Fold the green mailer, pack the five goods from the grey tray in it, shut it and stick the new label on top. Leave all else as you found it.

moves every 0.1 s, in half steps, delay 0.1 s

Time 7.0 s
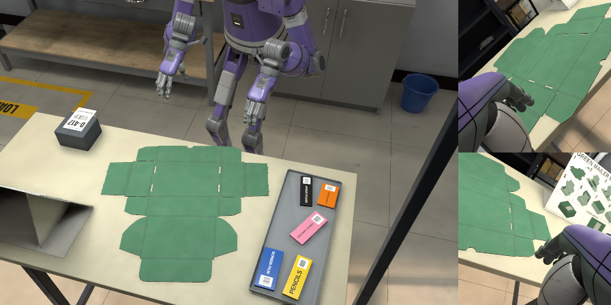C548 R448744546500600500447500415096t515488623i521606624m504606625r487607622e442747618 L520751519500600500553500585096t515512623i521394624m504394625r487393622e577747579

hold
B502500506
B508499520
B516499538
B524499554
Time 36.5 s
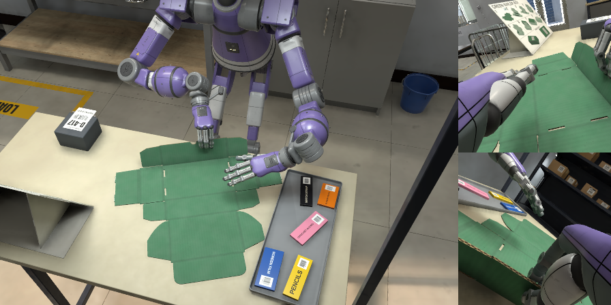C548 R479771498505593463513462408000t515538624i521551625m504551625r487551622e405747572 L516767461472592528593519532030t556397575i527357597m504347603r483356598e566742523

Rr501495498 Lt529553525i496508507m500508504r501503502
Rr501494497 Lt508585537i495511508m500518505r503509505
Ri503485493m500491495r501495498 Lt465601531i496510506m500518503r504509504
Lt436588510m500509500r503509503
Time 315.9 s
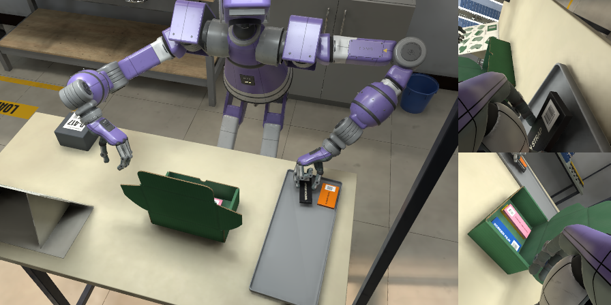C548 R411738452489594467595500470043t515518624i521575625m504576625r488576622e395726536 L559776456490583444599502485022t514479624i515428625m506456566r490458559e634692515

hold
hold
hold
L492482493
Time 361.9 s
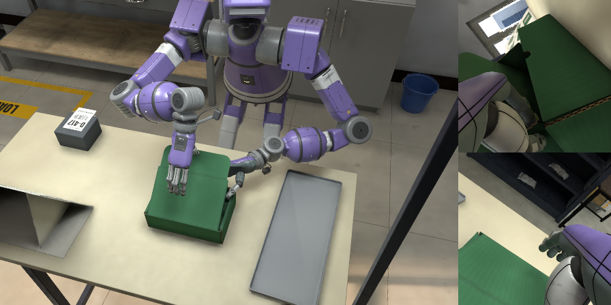C548 R468737438503599510472510405096t515477617i521616618m504617619r488617616e418718499 L493760435474513404596510475000t516460622i520448624m503448624r487447623e601752494

R502516509t501527508i499482507m500488504e489496509
R502518506t501525507i500486505m500492503e491496507
Rt501516503i500494501m500497501
R500506503t501481494i501516495m500509498
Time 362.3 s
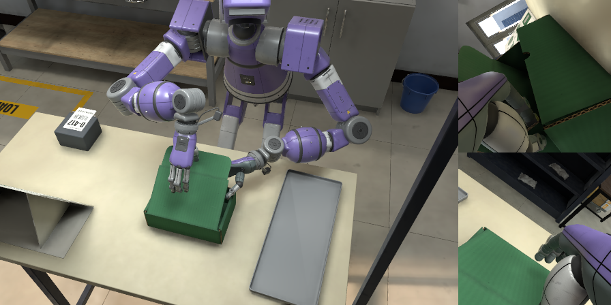C548 R468741440503599510472510404088t515498624i521597625m504605622r488615617e416716500 L493760435474513405596510475000t517460622i520448624m503448624r487448623e601752494

Rt500473491 Lt503474487r499500500
Rt499472489
Rt499484491 Lt503475487m501505498r500502499
Rt498491495m500501500 L500500500500500500500i500519490m501504499r501504498
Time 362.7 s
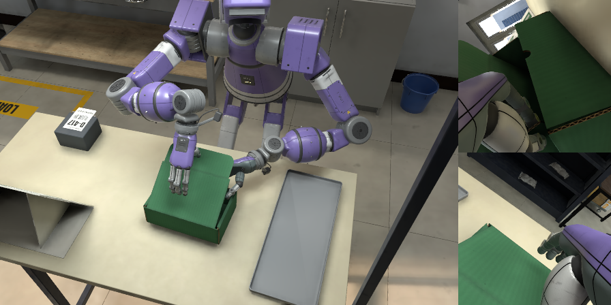C548 R468741440503599510472510404096t516475617i521614620m504614620r488615617e416717501 L493760435474513404596510475000t517460622i520448624m503448623r487448623e601752494

Rt500498498 Li500520490m501506498r501501499
Rt498502500
Rt503503500
Rt502502500 Lt503474487m501506497r500503499
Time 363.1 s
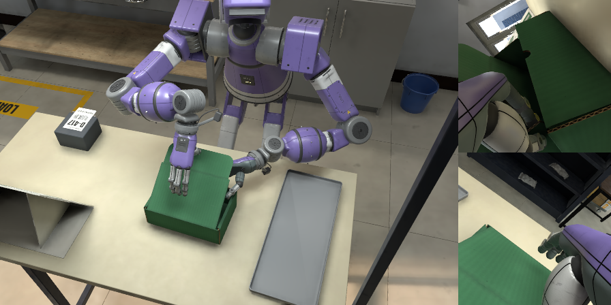C548 R468741440503599510472510404096t515468612i521614619m504615620r488615617e416717501 L493760435473513404596510475000t517460622i520448624m504448624r487448623e601752494

hold
Rt502500500 L500500500
Rt501501500 Lr500500501
Rt499500500
Rt497500499 Lr500498500
Rt502497499 Lr500497500
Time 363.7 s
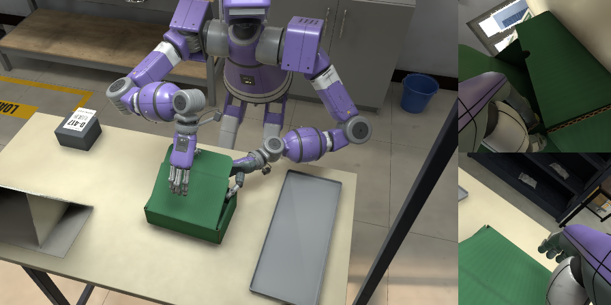C548 R468741440503599510472510404096t515470612i521614619m504615620r488615617e416717501 L493760434473513404596510475000t517460622i520448624m504448624r487448624e601752494

Rt501497499
Rt498497498 Lt502475487i499519490m500505498r501508496
Rt498497498
Rt497499499 Lt503474487m501506497r501504499
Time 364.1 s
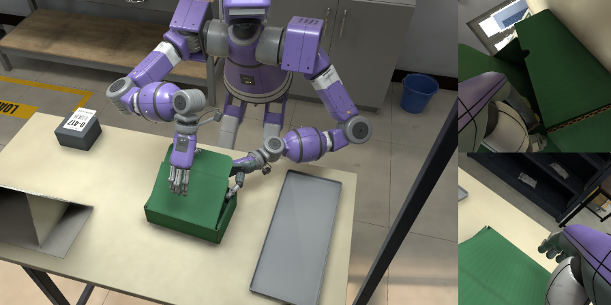C548 R468741440503599510472510404096t515468611i521614619m504615620r488615617e416717501 L493760435473513404596510475000t517460622i521448624m504448624r487447623e601752494

Rt502499499
Lr501501500
Rt502499499
hold
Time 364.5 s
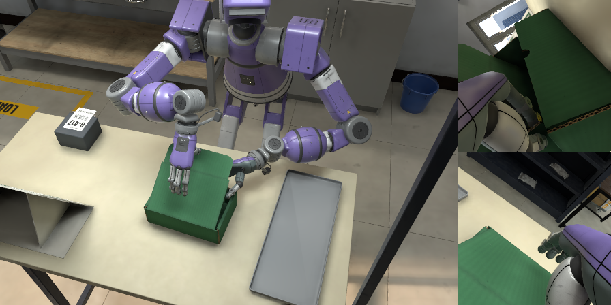C548 R468741440503599510472510404096t515467610i521614619m504615620r488615617e416717501 L493760434473513404596510475000t518460622i522448624m505448624r487448623e601752494

Rt502499500
Rt498499500
Rt502500500
Rt500500499
Rt496501500
Rt498500500
Rt502499500
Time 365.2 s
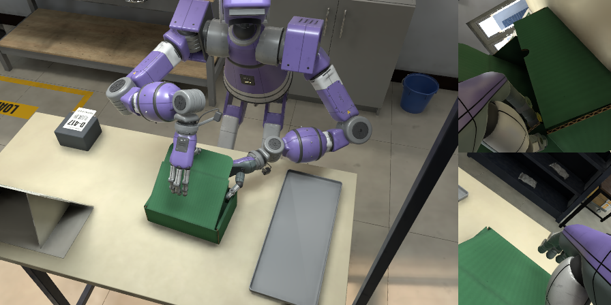C548 R468741440503599510472510404096t515467609i521614619m504615620r488615617e416717501 L493760434473513404596510475000t518460622i522448624m505448624r488448623e601752494

hold
Rt500499500 Lt503473486i497519489m500507496r500501500
Rt498500500
Rt498499500
Rt501499499 Lr499499500
Rt497501499
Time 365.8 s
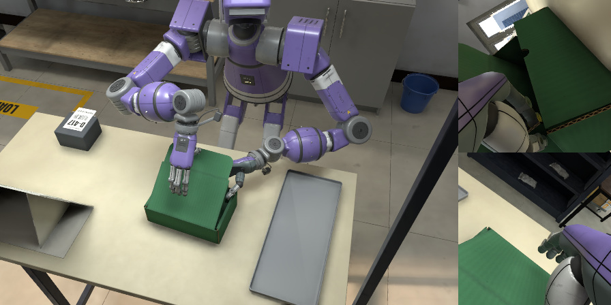C548 R468741440503599510472510404096t515466610i521614619m504615620r488615617e416717501 L493760435473513404596510475000t518460622i522448624m505448624r487448623e601752494

Rt502499499
Rt497501500 Lt502474487i498518491m499505498r501506497
Rt503499500
Rt502500500 Lt503473486i498519490m500506497r501502499
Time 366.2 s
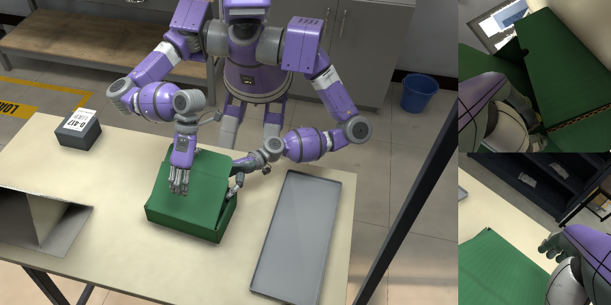C548 R468741440503599510472510404096t515466609i521614619m504615620r488615617e416717501 L493760435473513404596510475000t518460622i521448624m505448624r487448623e601752494

hold
Rt500499500
Rt500501500
Rt502500500
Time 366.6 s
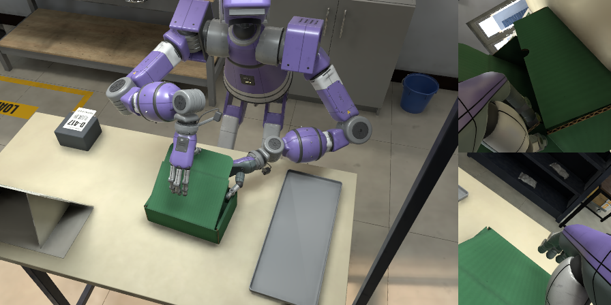C548 R468741440503599510472510404096t516465609i521614619m504615620r488615617e416717501 L493760434473513404596510475000t517460622i521448624m504448624r487448623e601752494

Rt498501500
hold
Rt497501500
Rt502499500
Rt498501501 Lm500507496r500501500
Rt500500501
Rt501500500
hold
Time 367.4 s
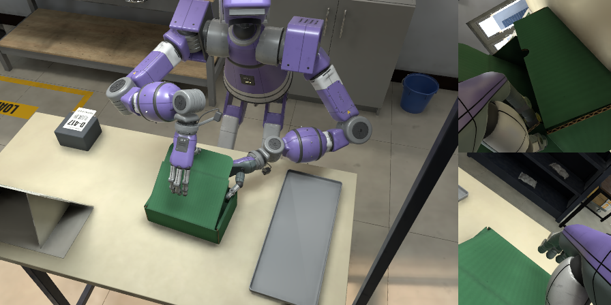C548 R468741440503599510472510404096t515466609i521614619m504615620r488615617e416717501 L493760434473513404596510475000t517460622i521448624m504448624r487448623e601752494

Rt497501500 Lt503473485r500500501
Rt502500500
Rt501500500 Lr500498501
Rt498500500 Lr499497501
Rt500502501 Lt502474487i498518491m501505498r501503497
Rt501500501
Rt502501501 Lr501506497
Lt503473486i498519490m500507497r500502500
Rt501502500
Rt501501500
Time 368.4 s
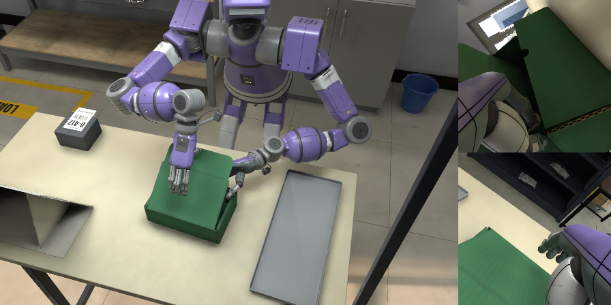C548 R468741440503599510472510404096t516467610i521614619m504615620r488615617e416717501 L493760435473513404596510475000t517460622i521448624m504448624r487448623e601752494

Lm501507496r499500500
Rt500501501
Rt501501501
Rt502501501 Lr500499500
Rt501500501
Rt499501501
Rt500501501 Lt502474487i498518491m500505498r502507497
Rt500502501
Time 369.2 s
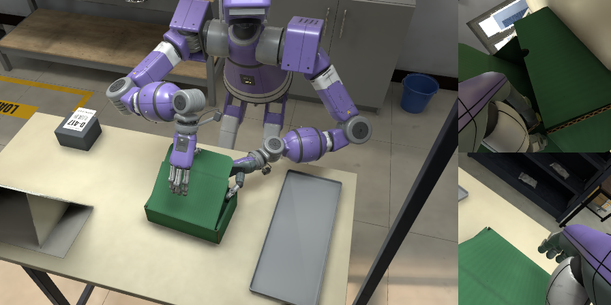C548 R468741440503599510472510404096t516467610i521614619m504615620r488615617e416717501 L493760434473513404596510475000t518460622i522448624m505448624r486447623e601752494

Rt498502501 Lt503473486i498519490m500507497r501502500
Rt502501501 Lm500507496r500500501
Rt502502501
Rt501501501 Lr500498500
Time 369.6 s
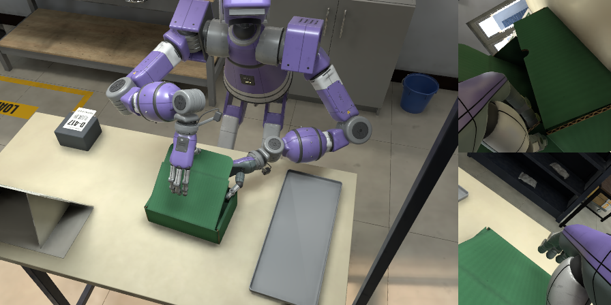C548 R468741440503599510472510404096t515468611i521614619m504615620r488615617e416717501 L493760434473513404596510475000t518460622i521448624m505448625r487448623e601752494

Rt500502501
Rt501501501
Rt502502501 Lt502474487i498518491m500505498r501507496
Rt501502501
Rt498502501 Lt503473486i498519490m500506497r500502500
Rt499501501
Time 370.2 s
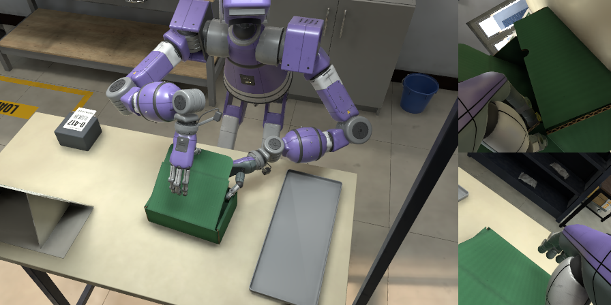C548 R468741440503599510472510404096t516468611i521614619m504615620r488615617e416717501 L493760434473513404596510475000t518460622i522448624m505448625r487449622e601752494

Rt498502501
Lm500507496r500499500
Rt502502501
Rt502502501
Rt499502501 Lt502474487i499517491m500505498r501507497
Rt502502501
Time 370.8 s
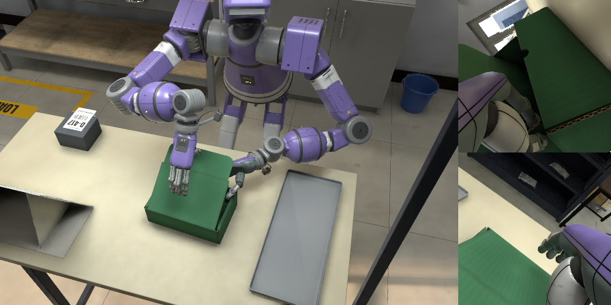C548 R468741440503599510472510404096t515469611i521614619m504615620r488615617e416717500 L493760434473513404596510475000t518460622i521448624m505448624r487447623e601752494

Lt503473485i499518490m500507496r500502500
Rt498503501 Lr500499501
Rt501502502 Lr500497501
hold
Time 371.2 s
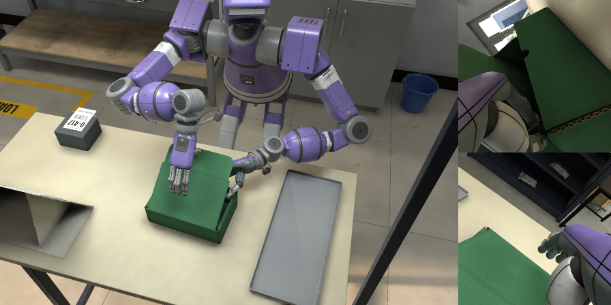C548 R468741440503599510472510404096t515470611i521614619m504615620r488615617e416717501 L493760434473513404596510475000t518460622i521448624m505448624r487449623e601752494

Rt503502502 Lt502474487i498518491m500505498r501504498
Rt501502501 Lr501507497
Rt496503501
Rt501501501 Lt502473486i497519490m500507496r500499501
hold
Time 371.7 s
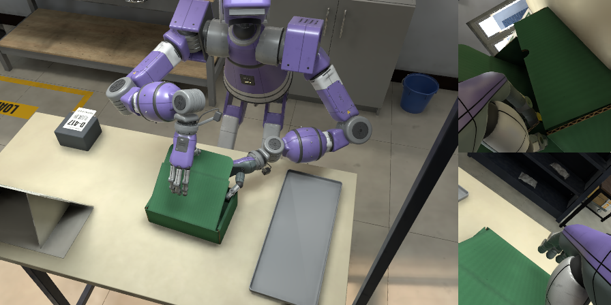C548 R468741440503599510472510404096t515470612i521614619m504615620r488615617e416717501 L493760434473513404596510475000t518460622i522448624m505448624r487449623e601752494

R500502500t502501501 Lr500498501
Rt502502501
Rt498503501 Lt502474487i498518491m500505498r500504498
Rt501503501
Rt498503502 Lt502473486i498519490m500506497r500499500
Rt501503502
hold
Rt499502501 Lt501474487i498518491m500505497r501506497
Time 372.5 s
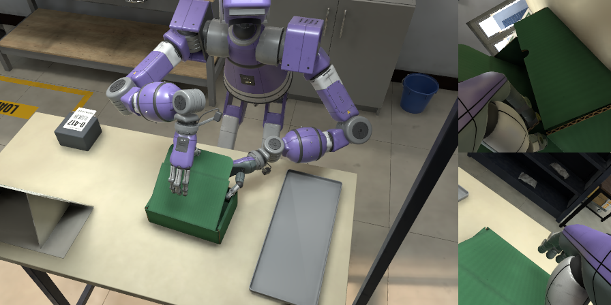C548 R468741440503599510472510404096t515471612i521614619m504615620r488615617e416717500 L493760434473513404596510475000t518460622i521448624m505448625r487448623e601752494

Rt502502501
Lt502473486i498519490m500507496r500501500
hold
Rt502503502 Lr500499501
Rt499503502
Rt502502502 Lr500498500
Rt498503502 Lt501474487i498518491m500505498r501504498
Rt500503502
Rt502502501 Lr501506497
Lt502473486i497519490m500507496r500499500
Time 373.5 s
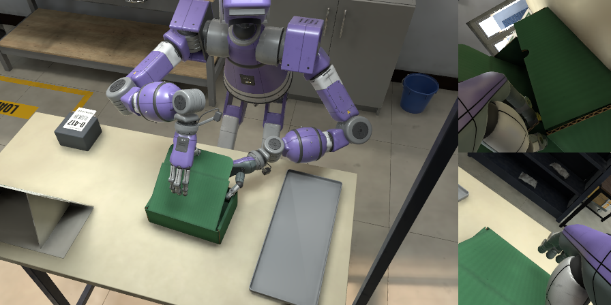C548 R468741440503599510472510404096t516472612i521614619m504615620r488615617e416717500 L493760434473513404596510475000t518460622i522448624m505448625r488449622e601752494

Rt502503502
hold
Rt501504502 Li498518491m499505498r501506497
Rt501502502
Rt498503501 Li498519490m500507496r500501500
Rt496503501 Li500519490r499499501
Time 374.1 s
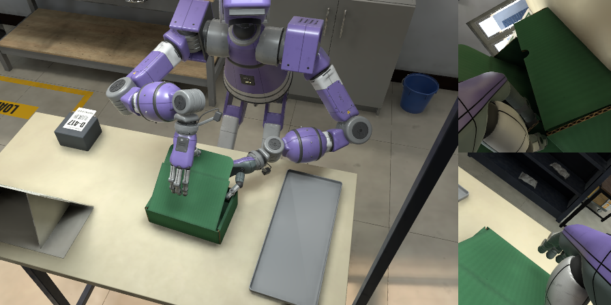C548 R468741440503599510472510404096t517472612i521614619m504615620r488615617e416717501 L493760435473513405596510475000t518460622i519448624m504448625r488450622e601752494

Rt497503501
Rt503501502
Lt502473485r500499501
Rt502501501
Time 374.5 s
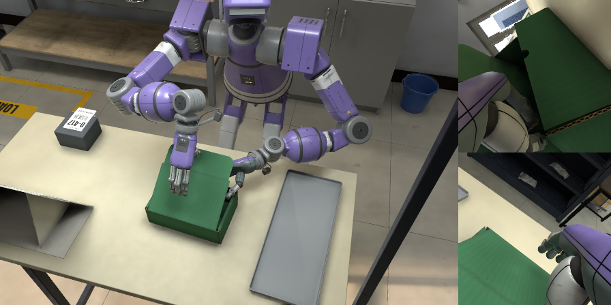C548 R468741440503599510472510404096t516473613i521614619m504615620r488615617e416717500 L493760434473513404596510475000t518460622i521448624m504448624r487449623e601752494

Lt501474487i499518491m500505498r501504498
Rt499502501
Rt501502501 Lt501473486i499519490m500507496r500498500
Rt501503501
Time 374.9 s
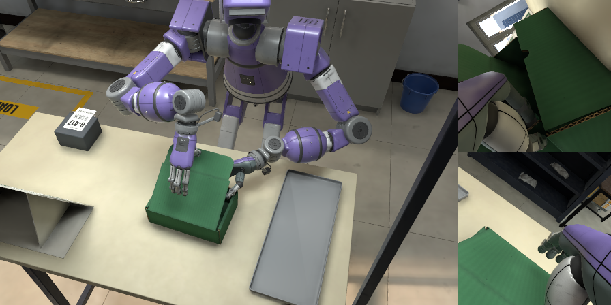C548 R468741440503599510472510404096t517472613i521614619m504615620r488615617e416717501 L493760434473513404596510475000t517460622i520448624m504448625r487449622e601752494

Rt502502501
Rt501502502 Lt501474487i499518491m501505497r501507497
hold
Rt499503501
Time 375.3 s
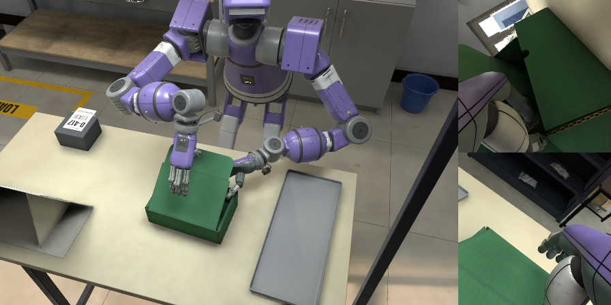C548 R468741440503599510472510404096t517472613i521614619m504615620r488615617e416717501 L493760434473513404596510475000t517460622i521448624m504448624r487450622e601752494

Rt500502501 Lt501473486i499519490m501507496r500498501
hold
hold
Rt501502501 Lt501474487i499518491m500505498r501505497
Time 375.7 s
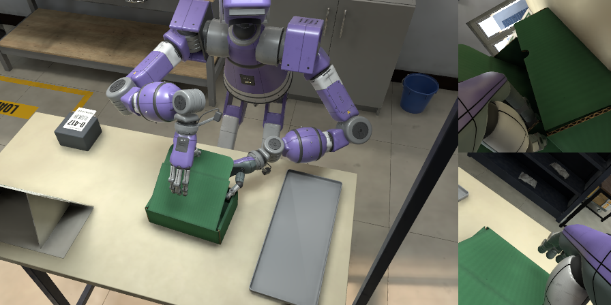C548 R468741440503599510472510404096t517473613i521614619m504615620r488615617e416717501 L493760434473513404596510475000t517460622i520448624m505448624r487448623e601752494

Rt496503501
Rt498502501 Lt501473485i499519490m500507496r500501500
Rt501502501 Lr500499501
Rt502502501
Rt498502501
Rt502502501
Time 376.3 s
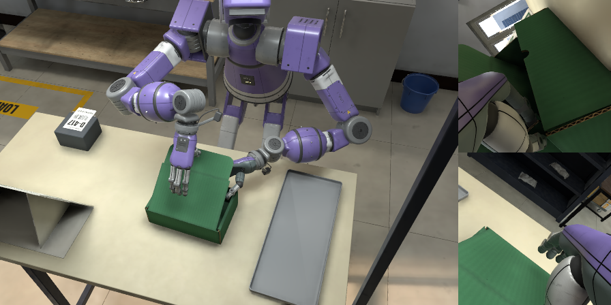C548 R468741440503599510472510404096t516473612i521614619m504615620r488615617e416717500 L493760434473513404596510475000t517460622i520448624m504448624r487449623e601752494

hold
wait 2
Rt496502502 Lt501474487i499518491m501505498r501505497
Rt500502502
Rt501501501 Lt501473486i499519490m500507496r499500500
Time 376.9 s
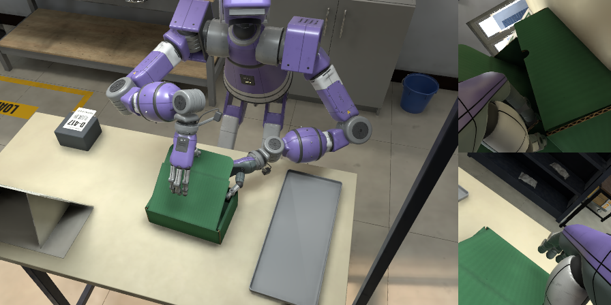C548 R468741440503599510472510404096t516474613i521614619m504615620r488615617e416717501 L493760434473513404596510475000t518460622i521448624m505448624r488449622e601752494

Rt499502501
hold
Rt500502501
Rt500501501 Lm501508495r500499501
Rt502500501
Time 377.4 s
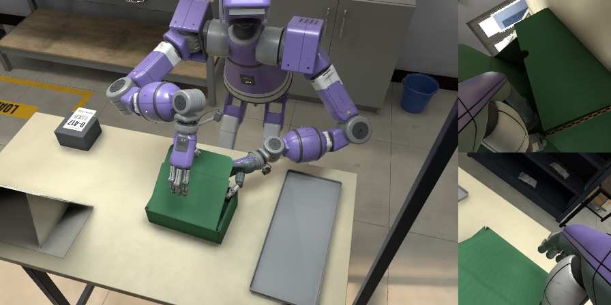C548 R468741440503599510472510404096t516473613i521614619m504615620r488615617e416717500 L493760434473513404596510475000t517460622i520448624m503448624r487448623e601752494

Rt500502501 Lt501474487i500517491m501506497r501504498
Rt502502501
Rt501502501 Lt501473485i500519490m501507496r500498501
hold
Rt501501501
Rt501502501 Lt500475487i500517491m501506497r501505497
Rt501501501
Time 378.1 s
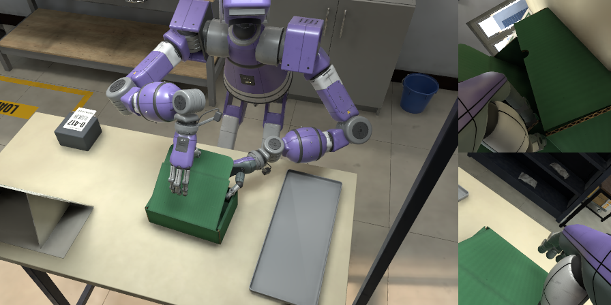C548 R468741440503599510472510404096t517473613i521614619m504615620r488615617e416717501 L493760434473513404596510475000t517459622i520447624m504448624r487448623e601752494

hold
Rt501502501 Lt501473486i499519490m500508496r500499501
hold
Rt502501501
Rt502502501 Lt500474487i498518491m501506497r501505497
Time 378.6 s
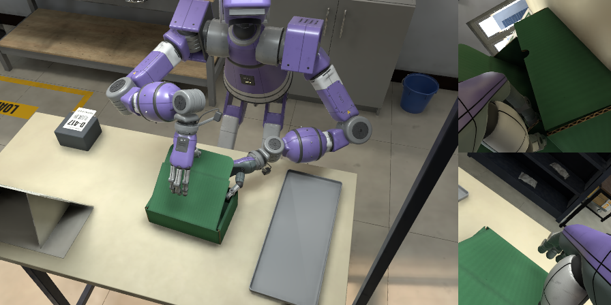C548 R468741440503599510472510404096t517473613i521614619m504615620r488615617e416717501 L493760434473513404596510475000t517460622i522447624m504448624r487448623e601752494

Rt501501501
Lt500473486i498519490m501507496r500499500
Rt500502501
Rt500501501
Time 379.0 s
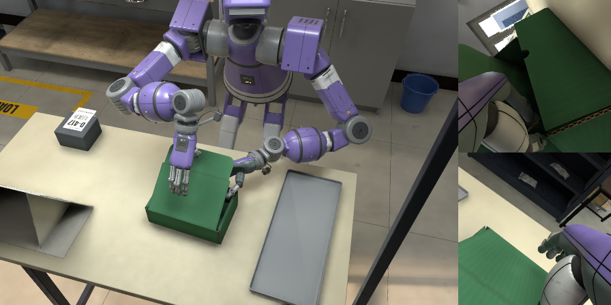C548 R468741440503599510472510404096t518473613i521614619m504615620r488615617e416717501 L493760434473513404596510475000t517459622i520447624m504448624r487449622e601752494

Rt501502501 Lt500475487i499518491m500505498r501506497
Rt500502501
Lt500473486i499519490m500507496r500500501
Rt502501501
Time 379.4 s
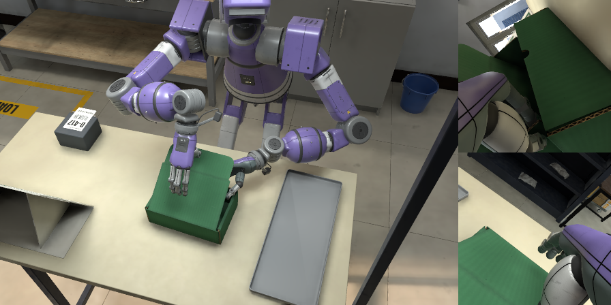C548 R468741440503599510472510404096t518473613i521614619m504615620r488615617e416717501 L493760434473513404596510475000t517460622i520447624m504448624r488450622e601752494

Rt500502501
Rt501501501 Lm501508496r499498501
Rt502502501 Lt500475487i500518491m501506497r500503498
Rt501501501
hold
Rt500501501 Lt501473486i501519491m501508496r500497501
Rt501502501
hold
Rt500502501 Lt500475487i500518491m500505498r501507497
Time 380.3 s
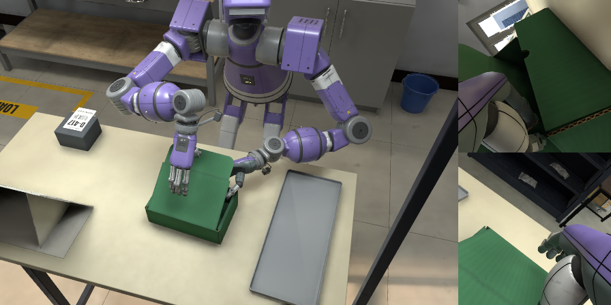C548 R468741440503599510472510404096t518473613i521614619m504615620r488615617e416717501 L493760434473513404596510475000t517459622i520447624m505448624r487447623e601752494

Rt499502501
Rt501501501
Rt500502501 Lt501473486i500519490m500508496r500497501
Rt501501501
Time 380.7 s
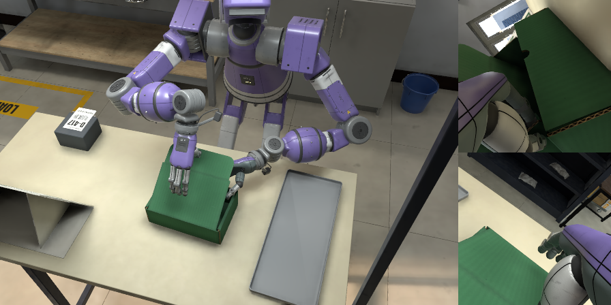C548 R468741440503599510472510404096t518473613i521614619m504615620r488615617e416717501 L493760434473513404596510475000t517460622i520447624m505448624r487450622e601752494

Rt502502501
Rt501501501 Lt500475487i500518491m500505497r501507497
hold
Rt500501501 Lt501473486i500519490m500507496r500501500
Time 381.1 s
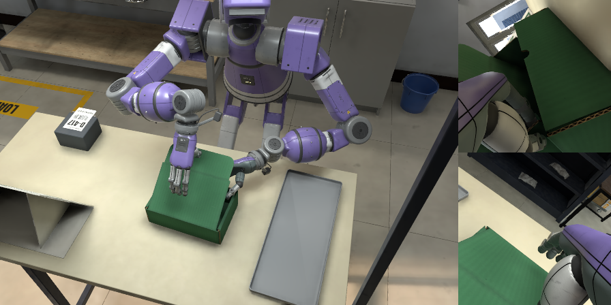C548 R468741440503599510472510404096t518473613i521614619m504615620r488615617e416717501 L493760434473513404596510475000t517460622i522448624m504448624r487450622e601752494

Rt501502501 Lr500497502
hold
Rt500502501
Rt502502501 Lt500475487i500518491m501506497r500504497
Rt502501501
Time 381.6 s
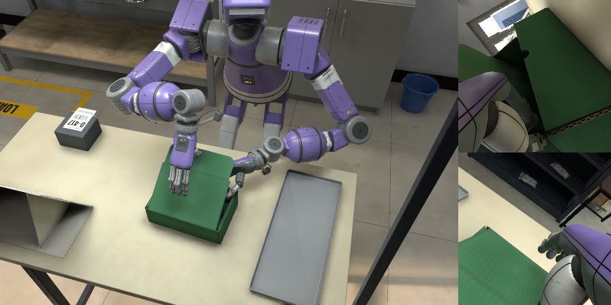C548 R468741440503599510472510404096t518473613i521614619m504615620r488615617e416717501 L493760434473513404596510475000t517459622i519447624m503448624r487447624e601752494

Rt501501501
Rt500501501 Lt500473486i497519490m501507496r500499501
Rt501500501
Rt500501501
Rt499497500i500511492m500510492r500510492 Lt500474487i497517491m500505498r501504498
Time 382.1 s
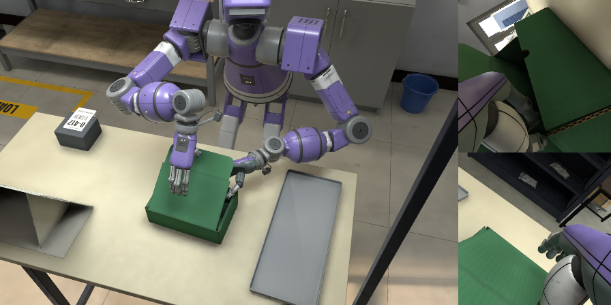C548 R468741440503599510472510404096t518473613i521614619m504615620r488615617e416717501 L493760434473513404596510475000t517460622i522448624m505448624r487448623e601752494

R499498496t502487495i500515488m500515488r500515488
R497498490498502501500t501486493 Lt500473486i497519490m500507496r500498501
R496500488497512502500t501489493r500507494
R497502490494520502500t498490492i500502498
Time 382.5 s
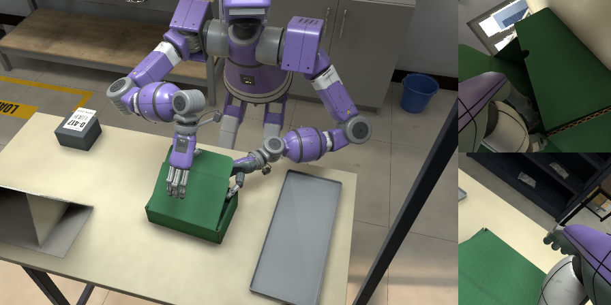C548 R468741439503599510471510405096t518468613i521628608m504629609r488630606e416716500 L493760434473513404596510475000t518460622i522448624m505448624r487448623e601752494

R500506497491516502500t499490491 Lt500474487i498518491m500505498r501505497
R504508505491506505500t500490491
R503508508489500506500t501491491
R503508508486500505500t505492492 Lt500473486i498519490m501508496r500499501
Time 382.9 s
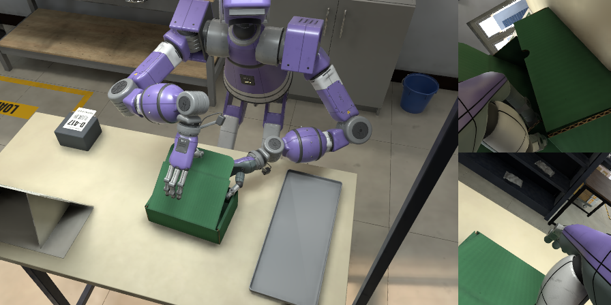C548 R468742438501600504463504407096t517463608i521629607m504630608r487631604e417717500 L493760435473513404596510475000t517460622i521447624m504448624r488450622e601752494

R502508506486500505500t505493492
R502508506486500505500t499495493
Rt495496494 Lt500474487i498518491m499504498r501505497
Rt493496495
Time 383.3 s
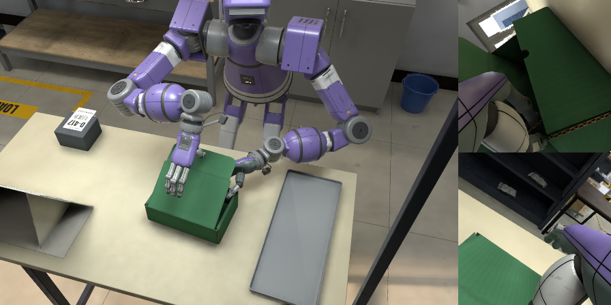C548 R468743439498600496464495407096t519462606i521629607m504630608r487631604e416719501 L493760434473513404596510475000t518460622i522448624m505449624r488449623e601752494

Rt496496495 Lt500473485i498519490m500506496r499499501
Rt497496496 Lm501508496
R498500501497500502500
R498486501492500503500 Lm500507497r500498501
